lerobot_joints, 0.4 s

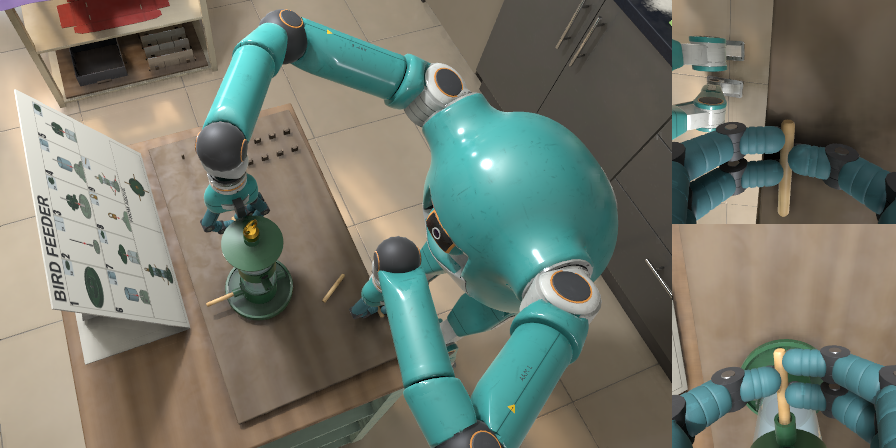R joints 132 58 -79 87 111 -98 -127, 534 -120 128, 0 2 -100, -100 -10 0, 1, tips 0 -11 130, 12 7 131, -12 8 131. L joints 123 60 -76 136 -76 84 107, 325 84 10, -1 0 -100, 100 7 -1, 2, tips 0 11 128, 12 -8 129, -12 -8 129. Torso joints 381. Base. Camera 597 357 1019, -23 -41 -88, -93 37 7
{"right_j1.pos": 132.0, "right_j2.pos": 58.2, "right_j3.pos": -79.4, "right_j4.pos": 86.6, "right_j5.pos": 111.2, "right_j6.pos": -97.6, "right_j7.pos": -126.7, "right_grip.pos": 1, "right_thumb_x.pos": 0.0, "right_thumb_y.pos": -10.6, "right_thumb_z.pos": 129.9, "right_index_x.pos": 11.5, "right_index_y.pos": 7.4, "right_index_z.pos": 131.2, "right_middle_x.pos": -11.5, "right_middle_y.pos": 7.8, "right_middle_z.pos": 130.7, "left_j1.pos": 122.8, "left_j2.pos": 60.1, "left_j3.pos": -75.7, "left_j4.pos": 136.1, "left_j5.pos": -75.5, "left_j6.pos": 84.1, "left_j7.pos": 106.5, "left_grip.pos": 1, "left_thumb_x.pos": 0.0, "left_thumb_y.pos": 11.1, "left_thumb_z.pos": 127.8, "left_index_x.pos": 11.5, "left_index_y.pos": -7.8, "left_index_z.pos": 129.1, "left_middle_x.pos": -11.5, "left_middle_y.pos": -7.5, "left_middle_z.pos": 129.0, "t1.pos": 381.0, "forward.pos": 0.0, "left.pos": 0.0, "turn_left.pos": 0.0}

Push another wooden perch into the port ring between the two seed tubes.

{"right_j1.pos": 132.1, "right_j2.pos": 58.0, "right_j3.pos": -79.4, "right_j4.pos": 86.6, "right_j5.pos": 111.3, "right_j6.pos": -97.5, "right_j7.pos": -126.6, "right_grip.pos": 0, "right_thumb_x.pos": 0.0, "right_thumb_y.pos": -0.9, "right_thumb_z.pos": 123.8, "right_index_x.pos": 11.5, "right_index_y.pos": -0.5, "right_index_z.pos": 127.0, "right_middle_x.pos": -11.5, "right_middle_y.pos": 1.8, "right_middle_z.pos": 127.6, "left_j1.pos": 125.4, "left_j2.pos": 61.2, "left_j3.pos": -73.0, "left_j4.pos": 134.6, "left_j5.pos": -70.5, "left_j6.pos": 86.4, "left_j7.pos": 105.1, "left_grip.pos": 0, "left_thumb_x.pos": 0.0, "left_thumb_y.pos": 8.3, "left_thumb_z.pos": 127.7, "left_index_x.pos": 11.5, "left_index_y.pos": -5.0, "left_index_z.pos": 129.2, "left_middle_x.pos": -11.5, "left_middle_y.pos": -4.8, "left_middle_z.pos": 129.2, "t1.pos": 381.0, "forward.pos": 0.0, "left.pos": 0.0, "turn_left.pos": 0.0}
